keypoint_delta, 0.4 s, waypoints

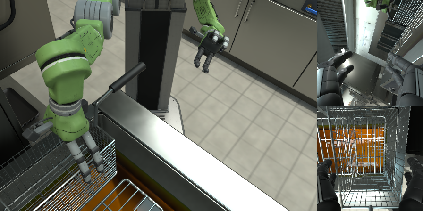R -160 593 325, -11 98 -13, -77 0 63, 126, tips 19 -89 137, 18 87 138, -18 88 138, -18 -89 137. L 219 576 682, -21 -28 -94, -38 90 -19, 80, tips 18 48 147, 18 -48 147, -18 -48 147, -18 48 147. Camera 1694, 7 78 63, 100 -9 0

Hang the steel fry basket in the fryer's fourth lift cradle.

R501477501t500498498i500504497m500502498r500497497 L500500500498504499502496502t500500500i500500500m500500500r500500500
